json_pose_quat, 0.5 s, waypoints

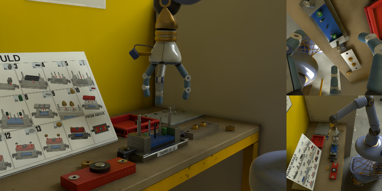R 454 163 150, 1 1 -100, 53 -85 0, 118, tips 0 -74 147, 55 32 147, -55 32 147. Base. Camera -137 834 295, 70 -70 -16, -71 -71 1
{"arm": {"position": [0.454, 0.163, 0.150], "rotation": [0.003, -0.962, -0.274, -0.007], "gripper": 0.118, "thumb": [0.000, -0.074, 0.147], "index": [0.055, 0.032, 0.147], "middle": [-0.055, 0.032, 0.147]}, "base": [0.000, 0.000, 0.000]}

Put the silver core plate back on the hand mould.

{"arm": {"position": [0.466, 0.020, 0.142], "rotation": [0.000, -0.778, -0.628, -0.003], "gripper": 0.113, "thumb": [0.000, -0.066, 0.147]}}
